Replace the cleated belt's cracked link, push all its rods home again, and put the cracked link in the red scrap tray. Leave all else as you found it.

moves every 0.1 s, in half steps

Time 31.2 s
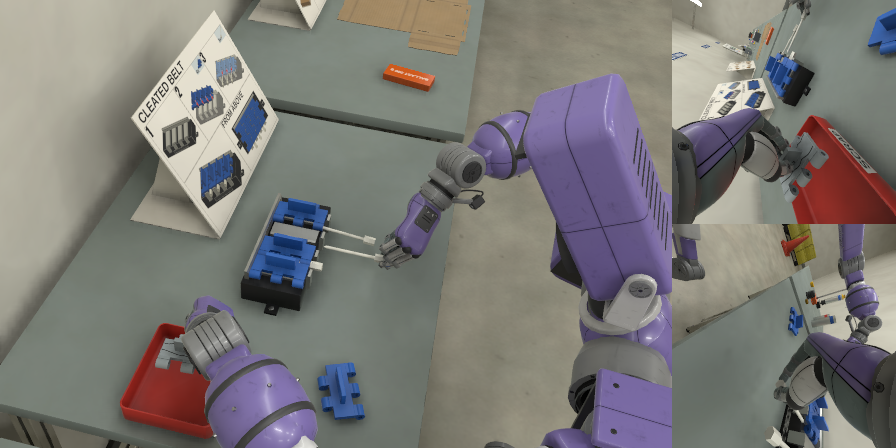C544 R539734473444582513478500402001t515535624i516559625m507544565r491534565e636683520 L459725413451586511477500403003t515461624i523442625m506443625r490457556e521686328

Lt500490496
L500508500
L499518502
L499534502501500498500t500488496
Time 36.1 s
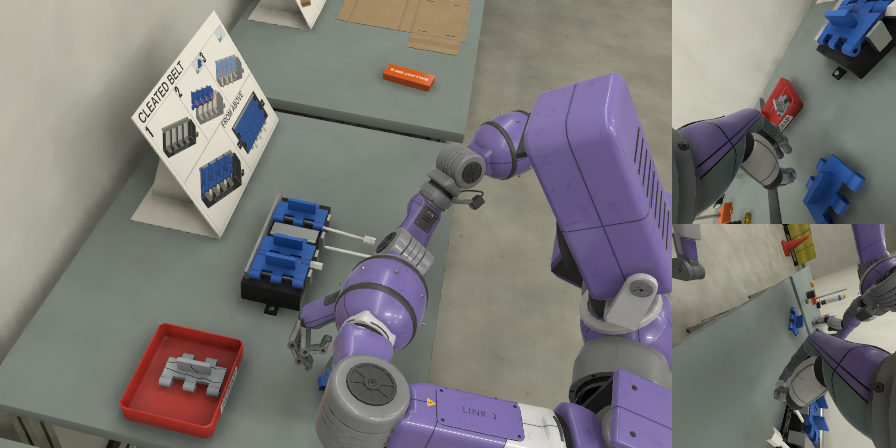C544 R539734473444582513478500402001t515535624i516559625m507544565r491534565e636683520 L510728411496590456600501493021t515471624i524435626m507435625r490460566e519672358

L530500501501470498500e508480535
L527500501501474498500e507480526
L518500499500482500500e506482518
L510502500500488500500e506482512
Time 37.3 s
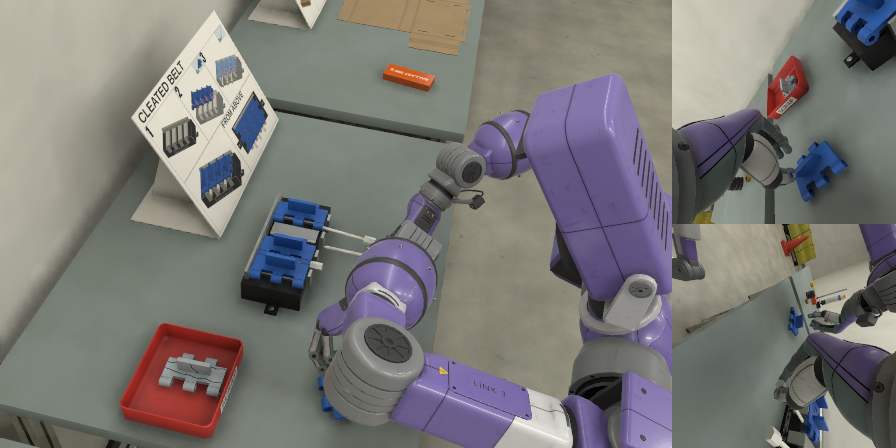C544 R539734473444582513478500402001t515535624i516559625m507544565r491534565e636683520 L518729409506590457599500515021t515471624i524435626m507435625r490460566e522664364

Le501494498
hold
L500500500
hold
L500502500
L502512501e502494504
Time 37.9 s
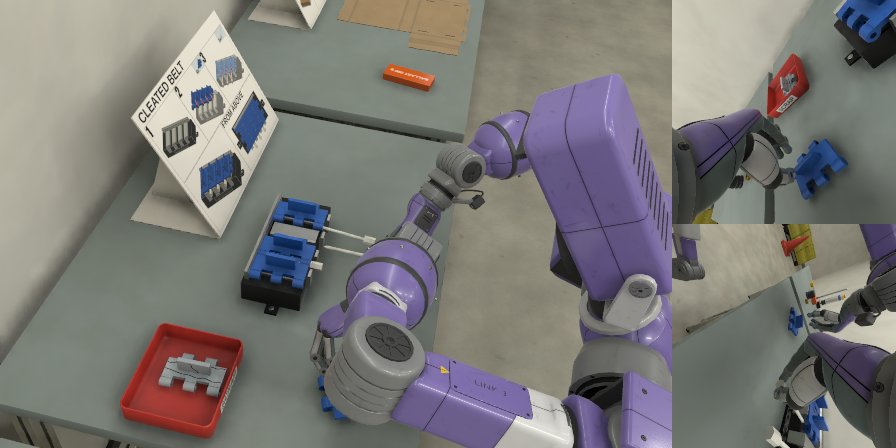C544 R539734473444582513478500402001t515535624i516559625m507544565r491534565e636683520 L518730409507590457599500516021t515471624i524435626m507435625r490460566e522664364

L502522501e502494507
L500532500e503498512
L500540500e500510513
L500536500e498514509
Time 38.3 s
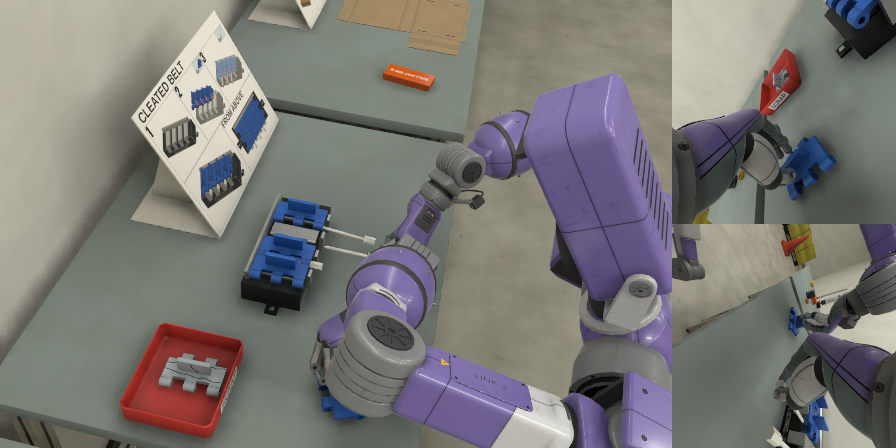C544 R539734473444582513478500402001t515535624i516559625m507544565r491534565e636683520 L518737409507590456599500516021t515471624i524435626m507435625r490460566e522664367

L501526498
L503514500
hold
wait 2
Lt500496500i500506499m500504500
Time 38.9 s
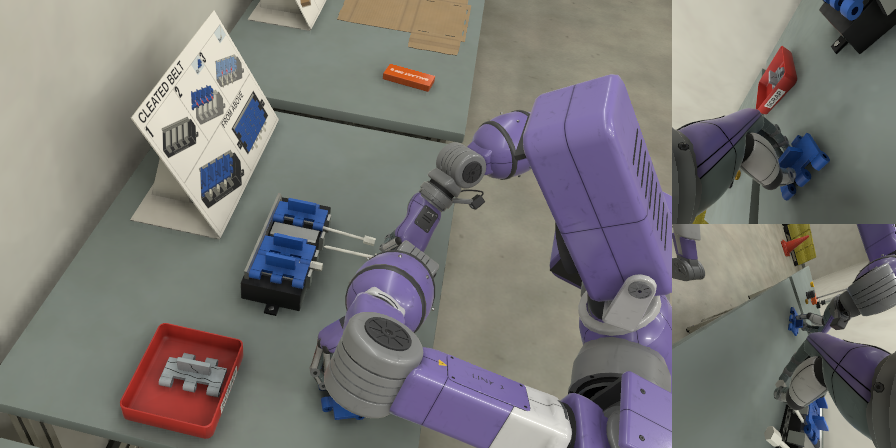C544 R539734473444582513478500402001t515535624i516559625m507544565r491534565e636683520 L519740409507590457599500516021t515471624i524435626m507435625r490460566e522666368

hold
Li500506500m500505500
Lt500497500i500504500m500505500
Lt500497500i500504500m500505500
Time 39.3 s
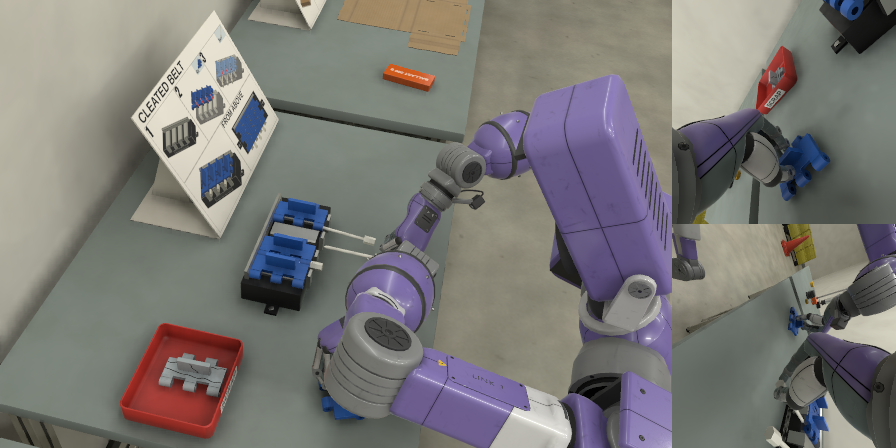C544 R539734473444582513478500402001t515535624i516559625m507544565r491534565e636683520 L519740409507590457599500516012t515467624i524441625m507440625r490460566e522666367

Lt500497500i500505500m500505500
Lt500496500i500505500m500505500
Lt500496500i500505500m500505500
Lt501493498i499503498m499503498
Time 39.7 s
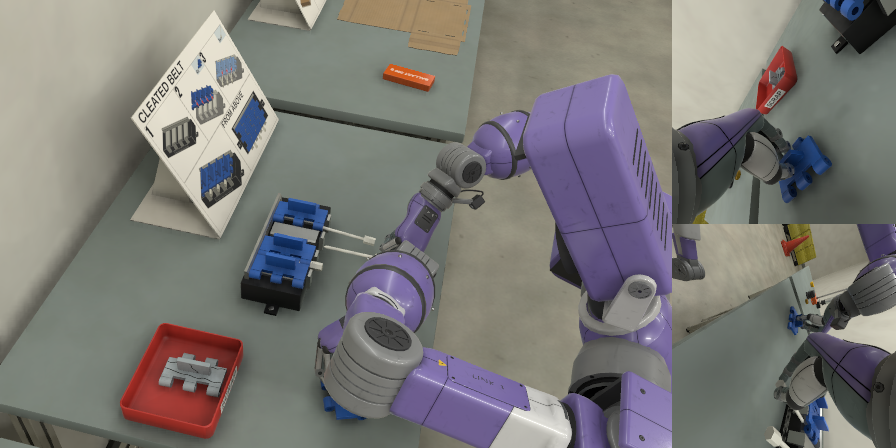C544 R539734473444582513478500402001t515535624i516559625m507544565r491534565e636683520 L519740409507590457599500516005t515465625i524445626m507445626r490460566e522666367

Lt502479491i497509495m499509494r500500497
Lt504466483i496515492m498514491
Lt505464481i496518492m499516491r500500497
Lm499517491r500500497
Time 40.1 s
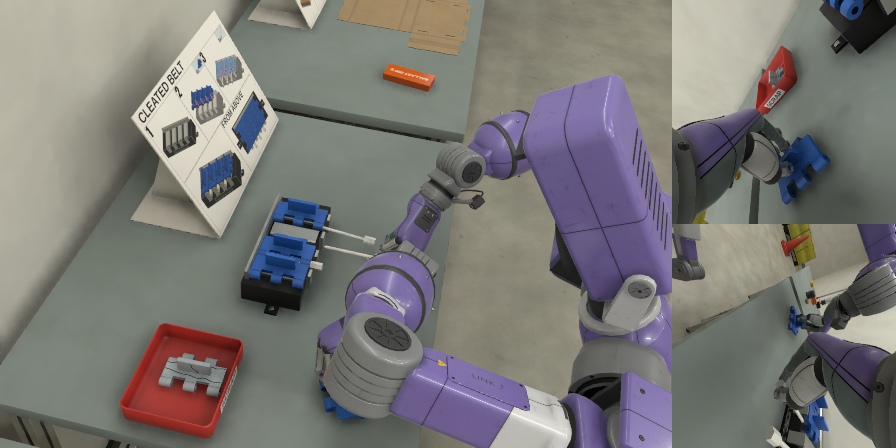C544 R539734473444582513478500402001t515535624i516559625m507544565r491534565e636683520 L519740409507590457599500516002t515462623i524445625m502446624r490460563e522666367

Lt505466482i496519491m503516491r500500497
hold
Li496520490r500500497
hold
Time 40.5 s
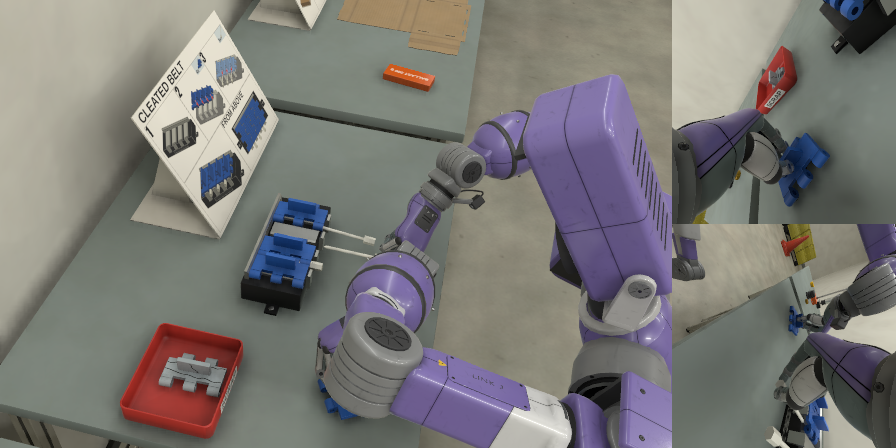C544 R539734473444582513478500402001t515535624i516559625m507544565r491534565e636683520 L519740409507590457599500516002t516462623i522445625m505446625r490459560e522666367

Lt503467482r500504502
Lt503466482r500503503
Lr500503503
Li493519490r500503504
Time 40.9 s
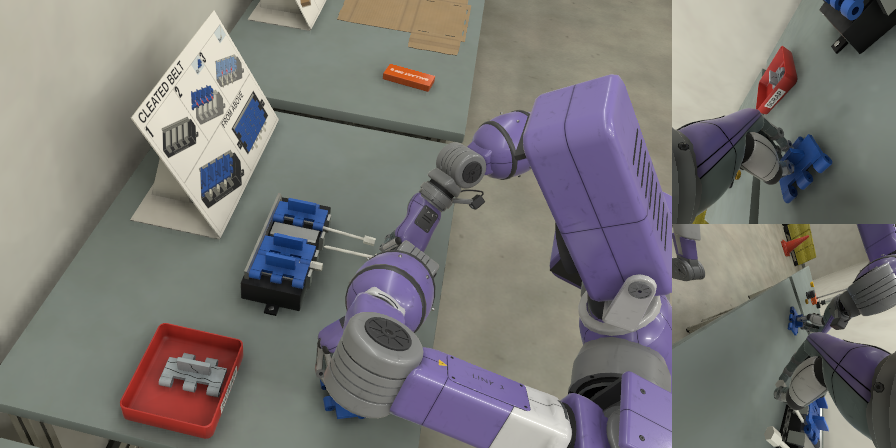C544 R539734473444582513478500402001t515535624i516559625m507544565r491534565e636683520 L519740409507590457599501516002t516463624i526447625m505446625r490463562e522666368

Lt503465481
Lr500503503
hold
hold
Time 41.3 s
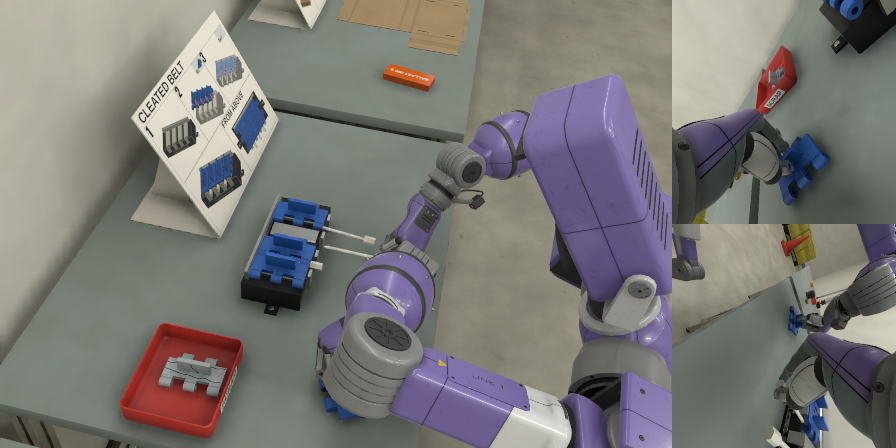C544 R539734473444582513478500402001t515535624i516559625m507544565r491534565e636683520 L519740409507590457599500516002t516462623i522445625m505446625r490466566e522666368

hold
hold
L498494499
L498484499
L500472500
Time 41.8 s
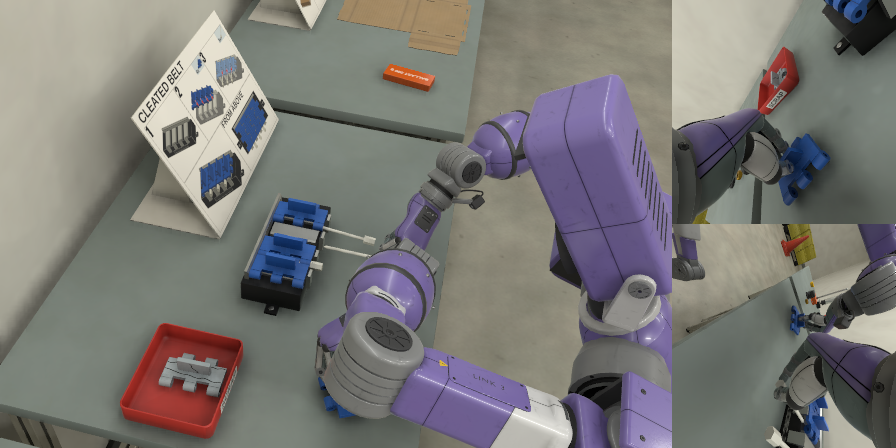C544 R539734473444582513478500402001t515535624i516559625m507544565r491534565e636683520 L518738409507590457599500516002t516462623i522445625m505446625r490467566e522665367

L500464503e510464497
L499468502e513458500
L500478500e508474499
Le506484499
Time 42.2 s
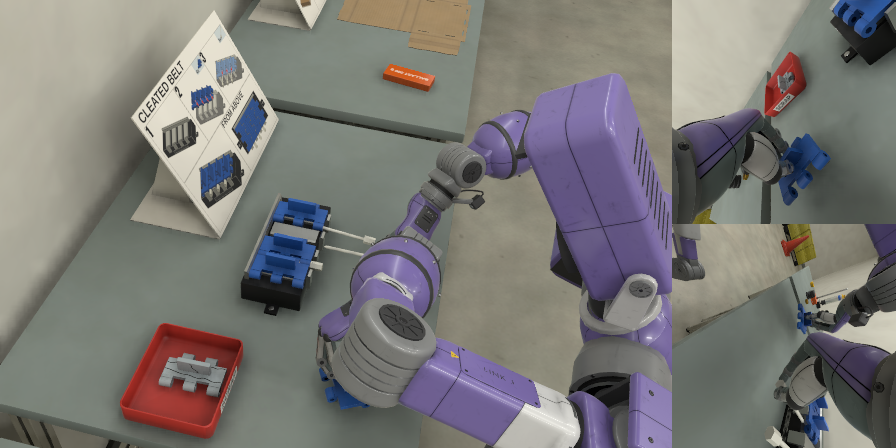C544 R539734473444582513478500402001t515535624i516559625m507544565r491534565e636683520 L518732409507590457599500516002t516462623i522445625m505446625r490467566e524659367

hold
hold
hold
L499496504500504500500
L499494512500508500500
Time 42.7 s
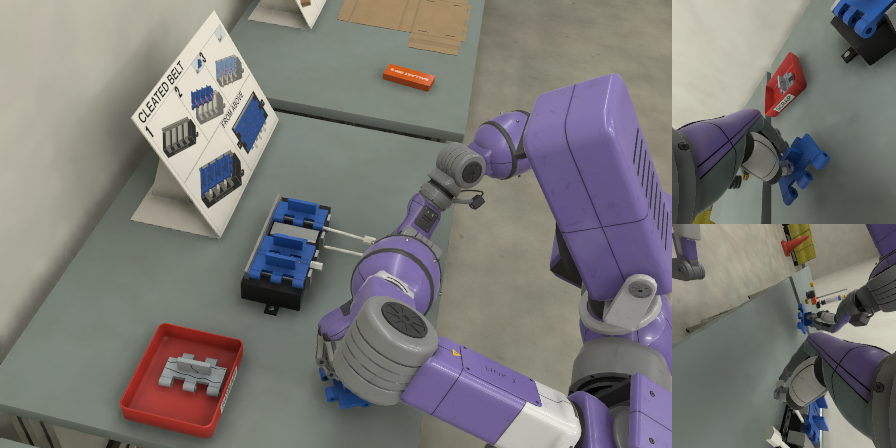C544 R539734473444582513478500402001t515535624i516559625m507544565r491534565e636683520 L518731409506590457599500515002t516462623i522445625m505446625r490467566e524657367

L497488520500516500500
L495484526500522500500
L491478534500530500500
L491476541500534500500
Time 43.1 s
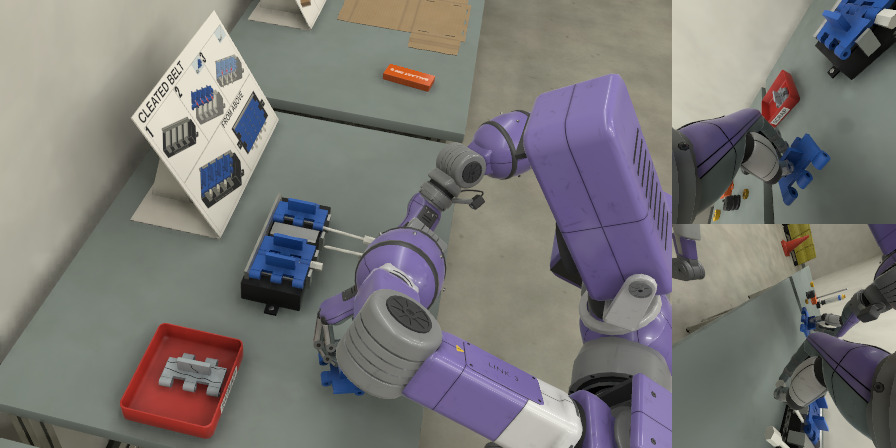C544 R539734473444582513478500402001t515535624i516559625m507544565r491534565e636683520 L517728415499590456600500499002t516462623i522445625m505446625r490467566e525656368

L491474544503536500500
L492476542503536500500
L489474543502536501500
L489474543502536501500
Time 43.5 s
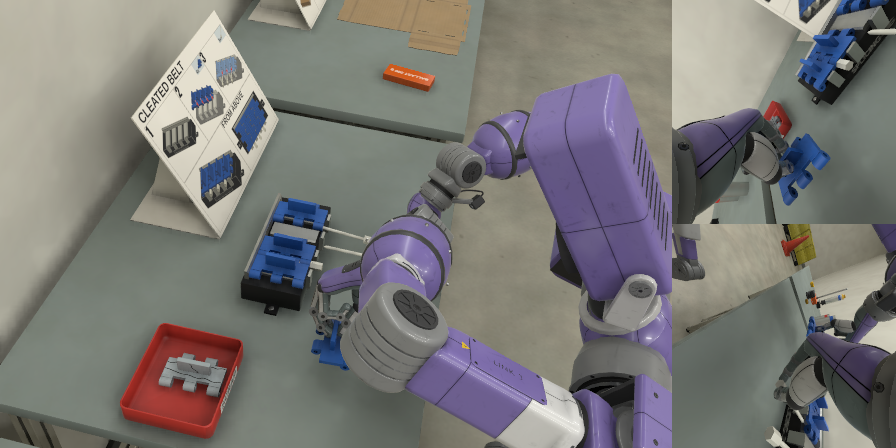C544 R539734473444582513478500402001t515535624i516559625m507544565r491534565e636683520 L514723425488590459596500472002t516462623i522445625m505446625r490467566e526653368

L491474544500538500500
L492474542500536500500e493510492
L491476541503536500500
L488478541503536500500
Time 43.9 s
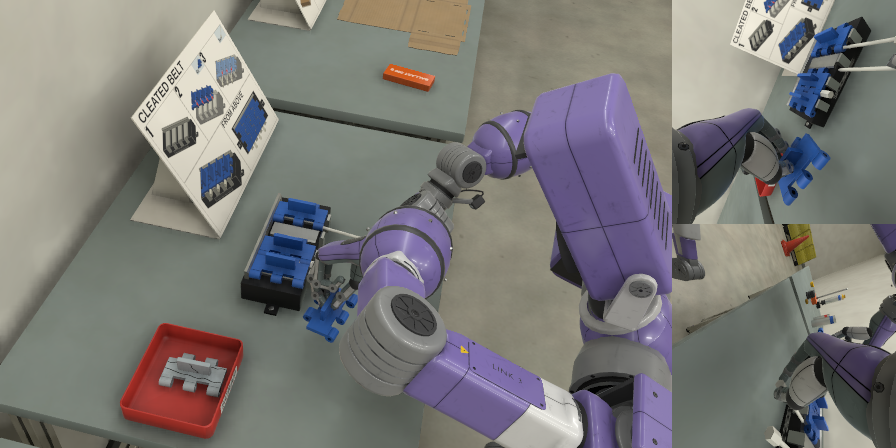C544 R539734473444582513478500402001t515535624i516559625m507544565r491534565e636683520 L512717434477590464584500446002t516462623i522445625m505446625r490467566e526654367

L489480543502536501500
L490482545502536501500
L487488549503536500500
L486492550501536498500
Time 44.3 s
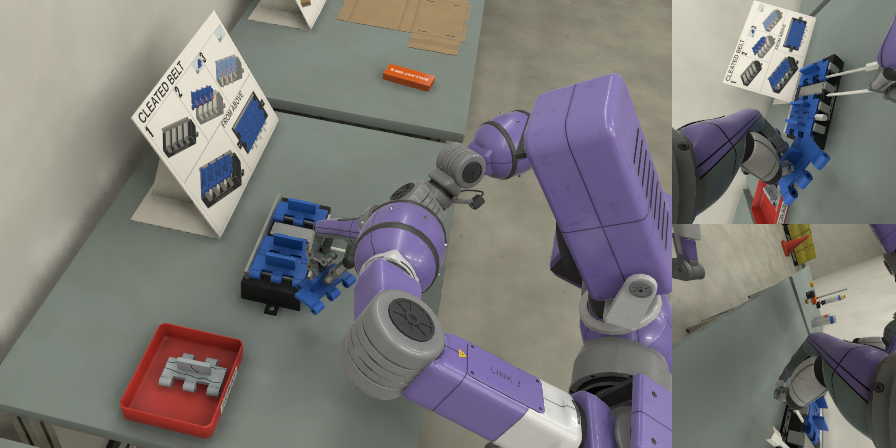C544 R539734473444582513478500402001t515535624i516559625m507544565r491534565e636683520 L509713445468591473566501425002t516462623i522445625m505446625r490467566e525655367

L486498550500536500500e498508506
L488500551502536501500
L488500551502536501500
L486500553500538500500
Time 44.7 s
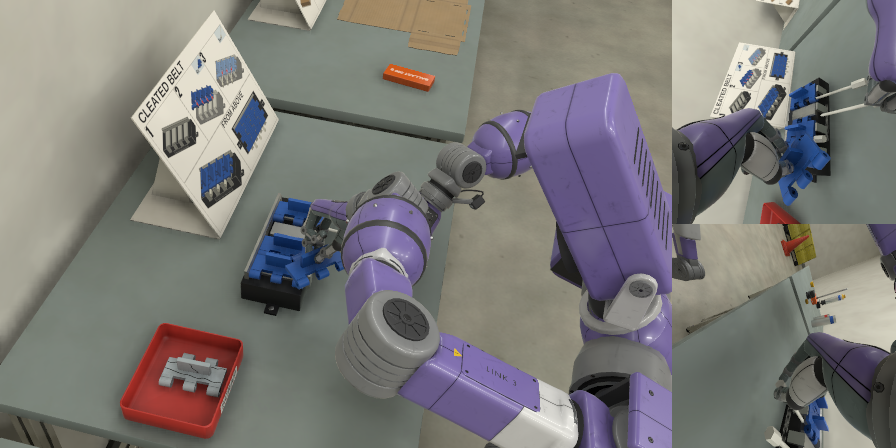C544 R539734473444582513478500402001t515535624i516559625m507544565r491534565e636683520 L506713456461590482544501410002t516462623i522445625m505446625r490467566e525658369

L486500553501536498500
L486502553501538498500
L486502553500538500500
L485502552500536500500
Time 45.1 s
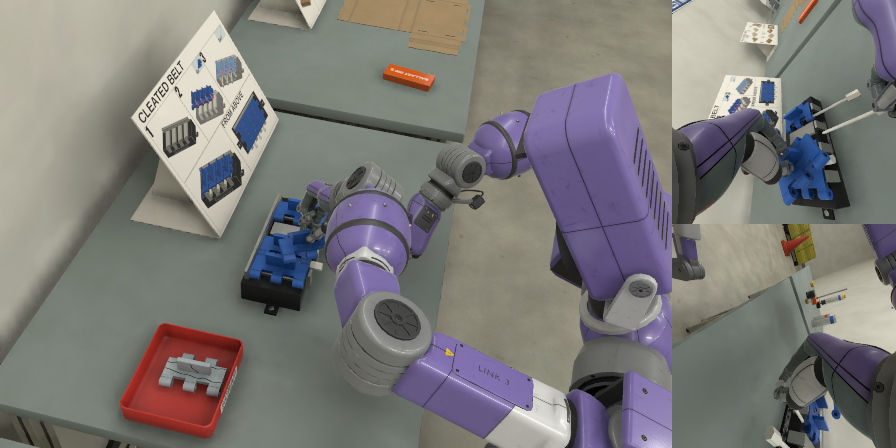C544 R539734473444582513478500402001t515535624i516559625m507544565r491534565e636683520 L503713468458591493517500401002t516462623i522445625m505446625r490467566e524663373

L485502552502536501500e503522528
L485500552502536501500
L485500552500536500500
L485500549500536500500
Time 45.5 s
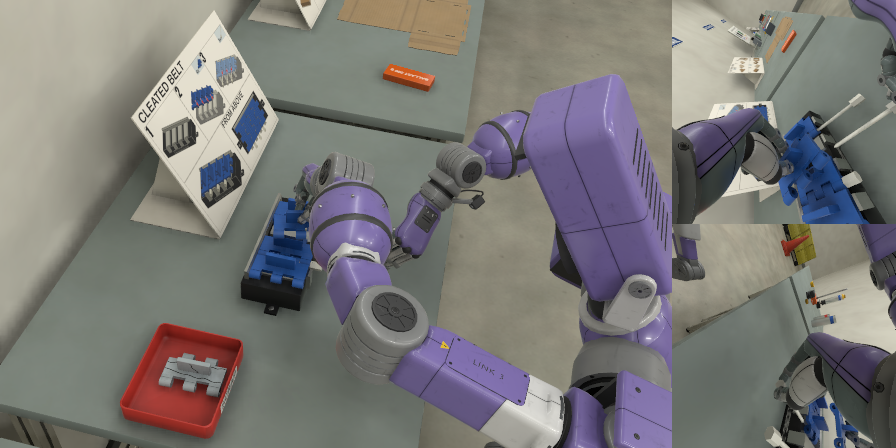C544 R539734473444582513478500402001t515535624i516559625m507544565r491534565e636683520 L499713480458591504490500400002t516462623i522445625m505446625r490467566e525669381

L485502544502534501500
L489508537502526501500
L493524525502518501500
L497538513502510501500
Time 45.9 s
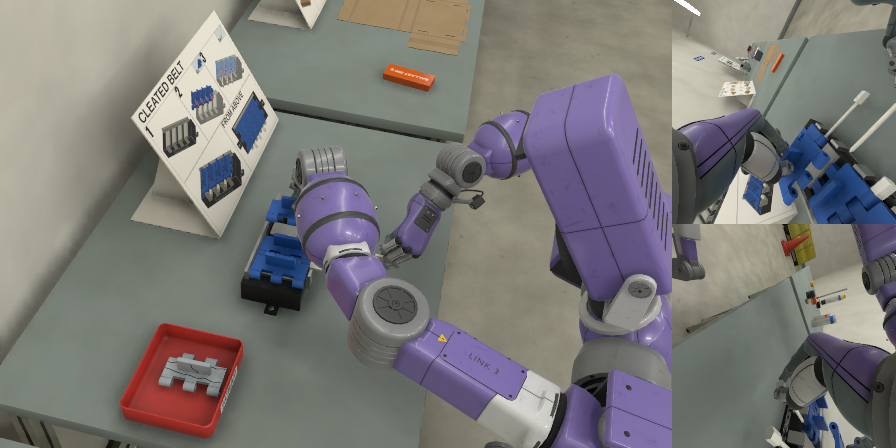C544 R539734473444582513478500402001t515535624i516559625m507544565r491534565e636683520 L497716489460591513470501405002t516462623i522445625m505446625r490467566e529677390

L499538504
L500526500
L500514497
hold
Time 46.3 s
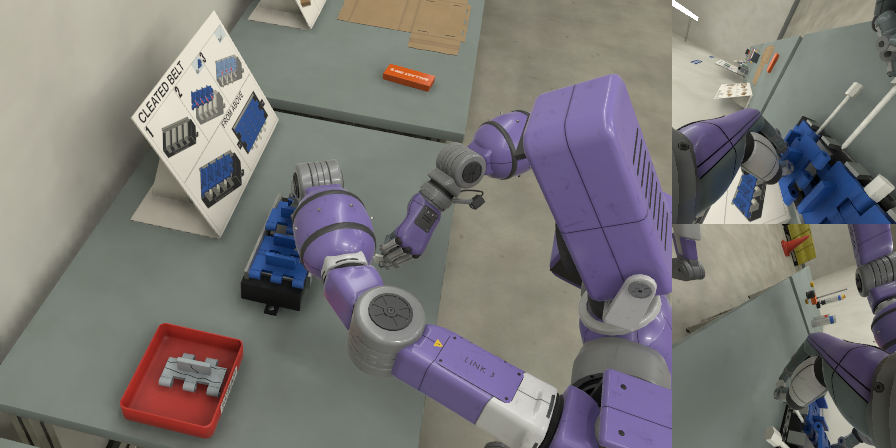C544 R539734473444582513478500402001t515535624i516559625m507544565r491534565e636683520 L497722489460591514469501405002t516462623i522445625m505446625r490467566e528680390

L500500500
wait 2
L500504503
L502508504
L500512503498498499500
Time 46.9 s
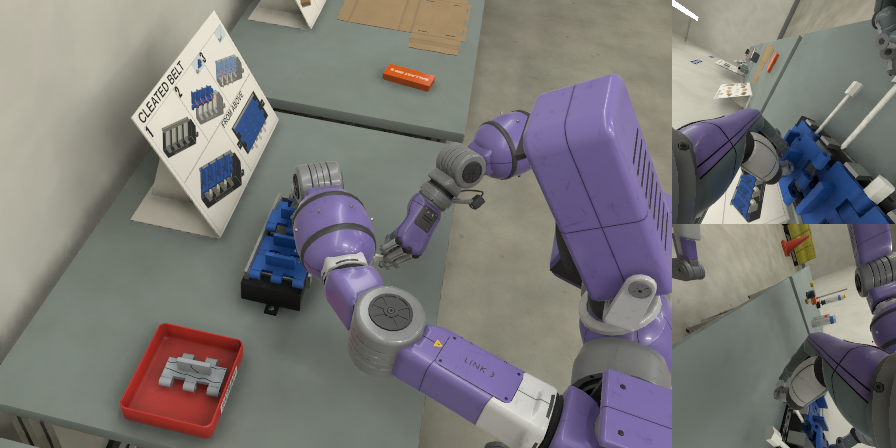C544 R539734473444582513478500402001t515535624i516559625m507544565r491534565e636683520 L497723490460591514469501405002t516462623i522445625m505446625r490467566e528681391

L500516500
L500518500500500500500e500500500
L500518500e500502497
L500514500
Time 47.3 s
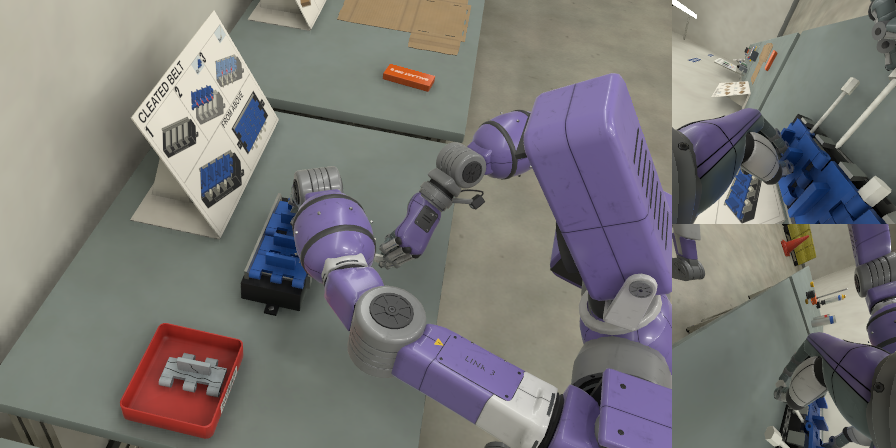C544 R539734473444582513478500402001t515535624i516559625m507544565r491534565e636683520 L497726490460591514469501405002t516463623i522445625m505447624r490467566e529682391

L500516500
hold
hold
hold
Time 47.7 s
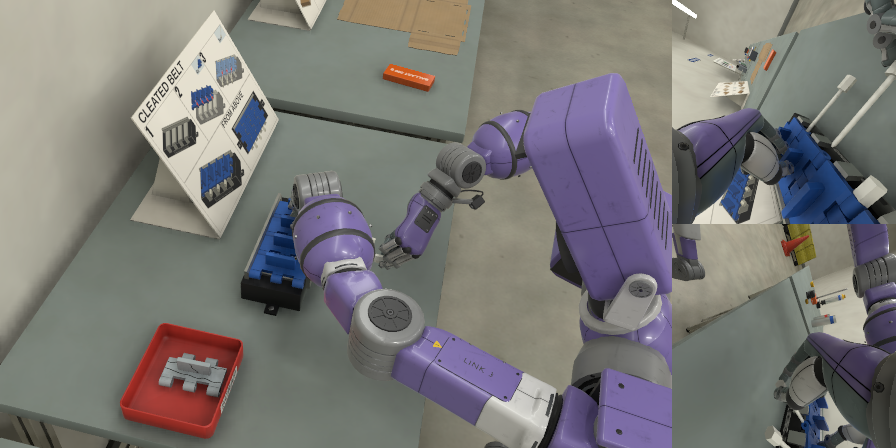C544 R539734473444582513478500402001t515535624i516559625m507544565r491534565e636683520 L497728490460591514469501405002t516463624i521446625m505447624r490467566e529683391

hold
L500502500t502472487i498515493m500511494r500500501
Lt501490497i499505498m500504498
L500504500t500501500i501500500m500499500r500500499
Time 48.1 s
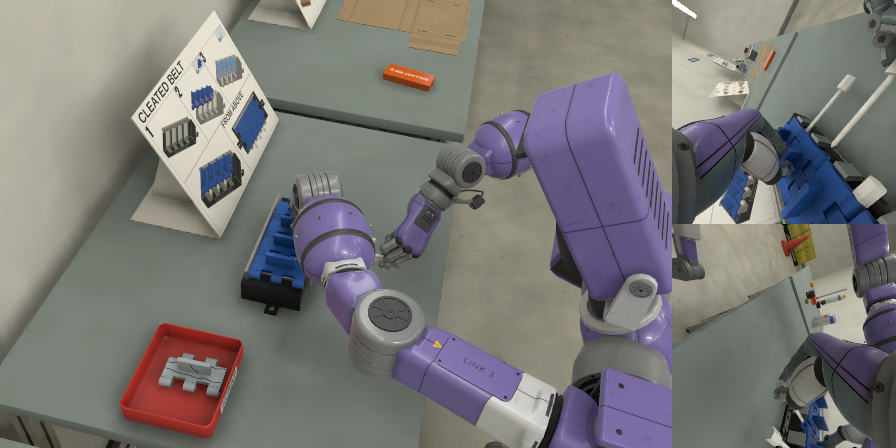C544 R539734473444582513478500402001t515535624i516559625m507544565r491534565e636683520 L497729490460591514469501405002t516463624i520446625m505447624r490467566e529683391

Lt500501500i502499500r500500499
Lt500502500i501498500m500499500
L500500500t500502500i500498500m500498500
L500492500t500505500i500494500m500493500r500499500
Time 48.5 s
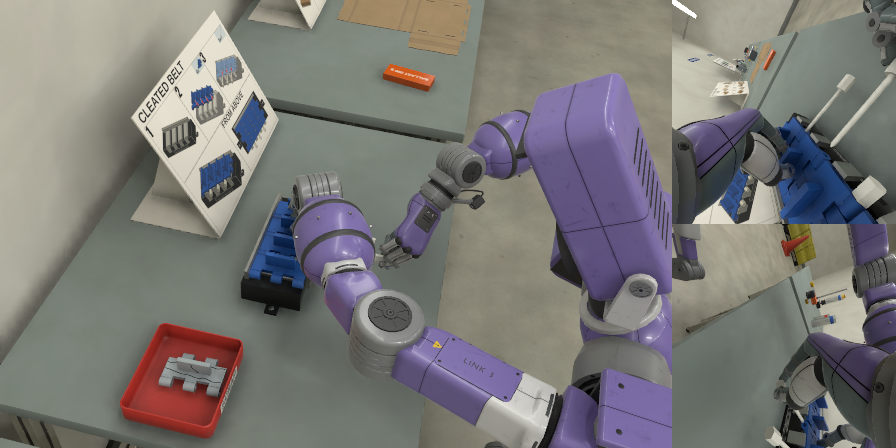C544 R539734473444582513478500402001t515535624i516559625m507544565r491534565e636683520 L497729490460591514469501405007t516466624i522443625m505445625r490467565e529683391

L500482500t500507500i501492500m500490500r500496501
L500466497t500505500m501492500r500495501
L496456489i502496500r500495501
L488466463500496503500
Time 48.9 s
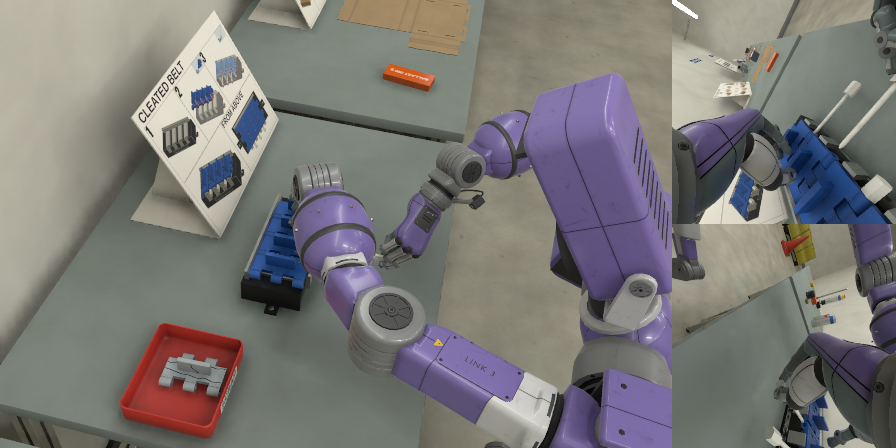C544 R539734473444582513478500402001t515535624i516559625m507544565r491534565e636683520 L497722489460591514469501405022t516472624i523435625m506435625r490462566e528680390

L482482435502494507500m500499501
L478496421501492508500e467476413
L477502419501492508500
L482504432501494506500
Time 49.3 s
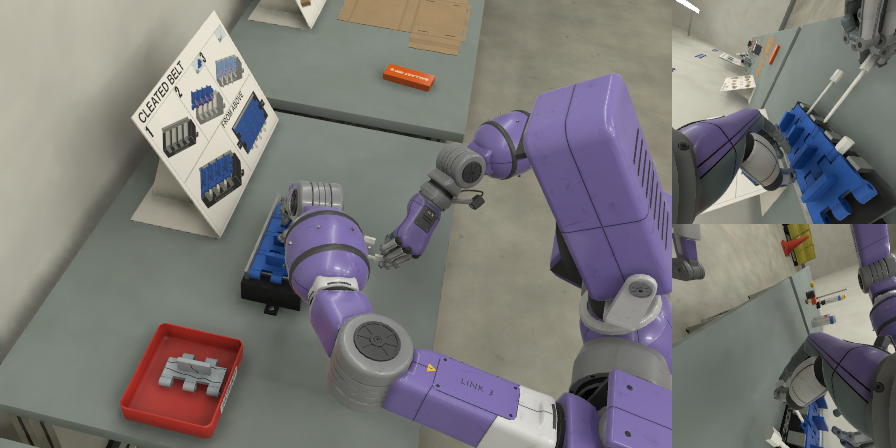C544 R539734473444582513478500402001t515535624i516559625m507544565r491534565e636683520 L492720473454588512475500403023t516472624i524435625m506434626r490460566e521675372

L485504445499496504500
L490502464500498503500
L494502478499498502500
L497502490
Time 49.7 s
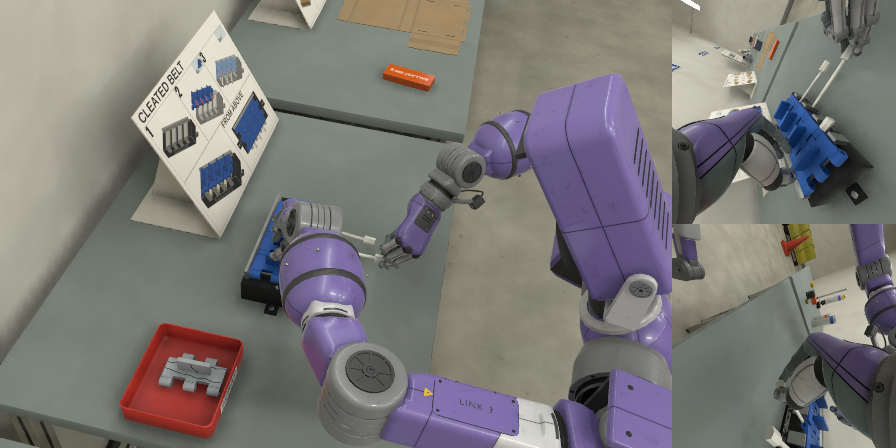C544 R539734473444582513478500402001t515535624i516559625m507544565r491534565e636683520 L490721464451587512477500403023t516472624i524435625m506434626r490460566e519675363

hold
hold
hold
R494498501500498497500
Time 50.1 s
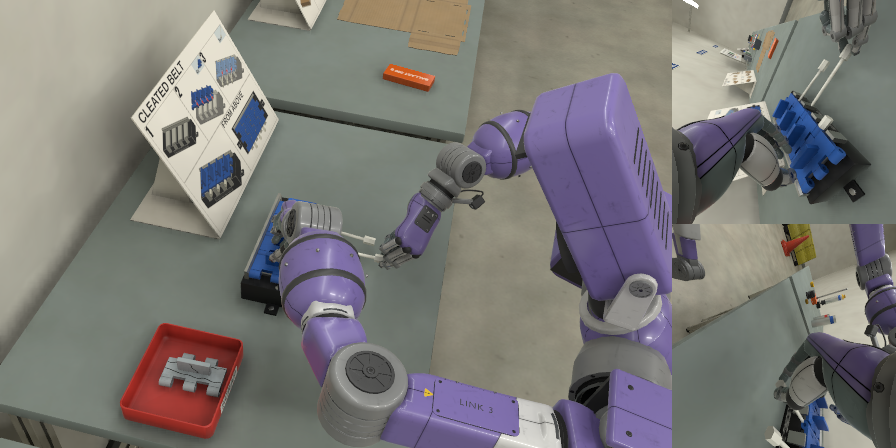C544 R539734473444582513478500402001t515535624i516559625m507544565r491534565e636683520 L489721464451587511477500403023t516472624i524435625m506434626r490460566e519675363

R488498503
R485498503
R485498503498500499500
R483498505
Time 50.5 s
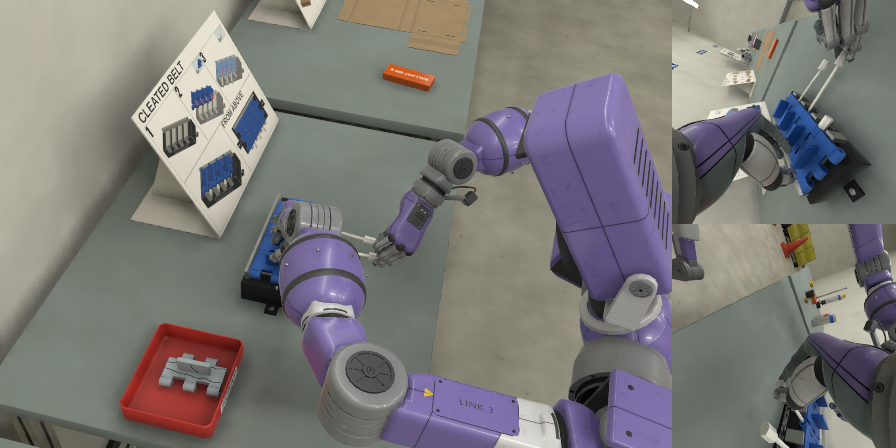C544 R536733474445583512479500402001t515535624i516559625m507544565r491534565e632682520 L489721464451587511477499403023t516472624i524435625m506434626r490460566e519675363

R483500505
R485500503
R489500501
hold
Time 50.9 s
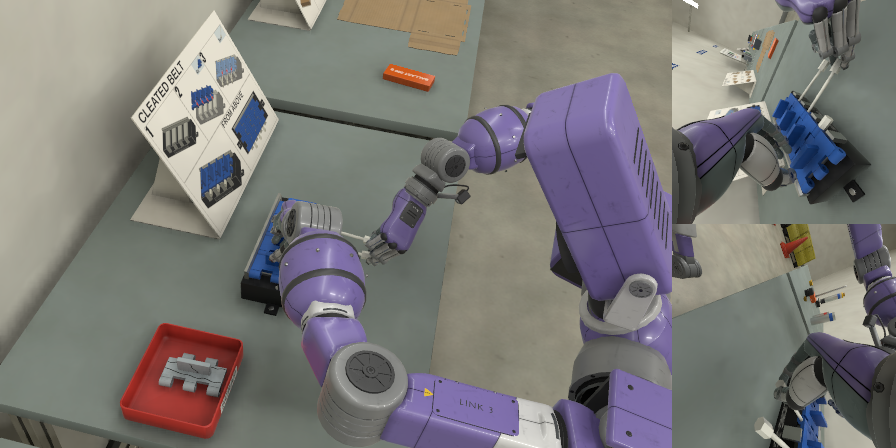C544 R533733475445583512479500402001t515535624i516559625m507544565r491534565e629681520 L489721464451587511477499403023t516472624i524435625m506434626r490460566e519675363

hold
R500500500
hold
R497500500
R490500503e491504498
R479500504e481502498
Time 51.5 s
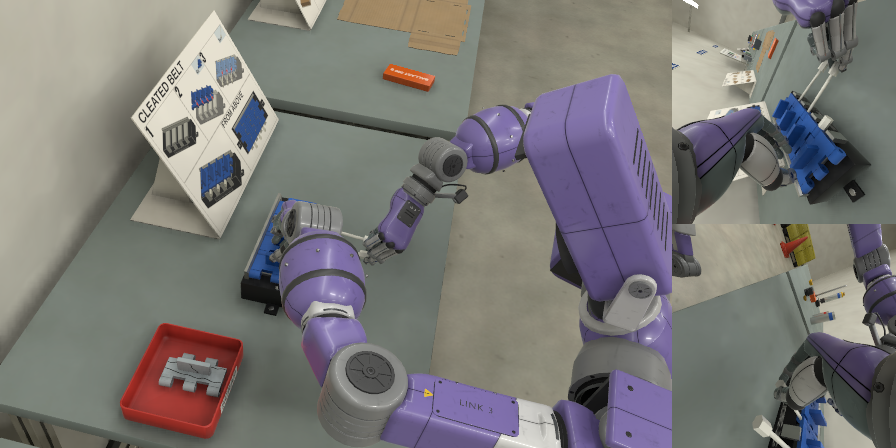C544 R532734475445583511479500402001t515535624i516559625m507544565r491534565e628681520 L489721464451587511477499403023t516472624i524435625m506434626r490460566e519675363

R463500509e464496497
R445500512e450494496
R438500515e441494494
R439500513e445496492
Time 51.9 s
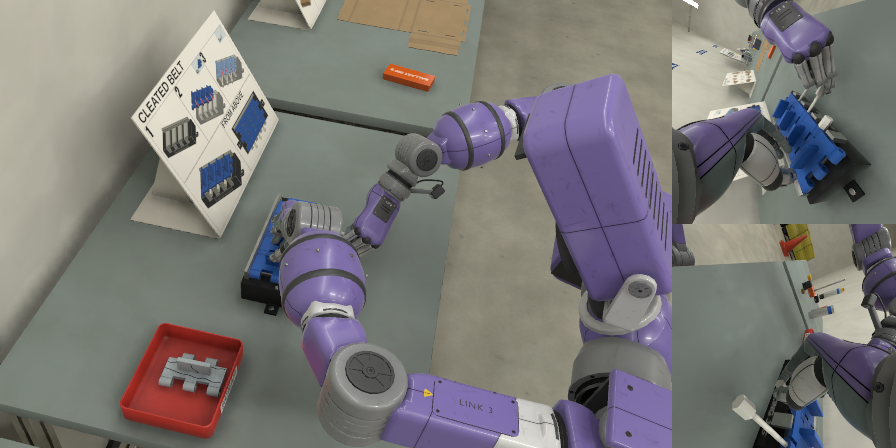C544 R520733478446583511479500402001t515535624i516559625m507544565r491534565e619680520 L489721464451587511477499403023t516472624i524435625m506434626r490460566e519675363

R449498510e455500493
R463500509
R475498506
R483498505502500501500
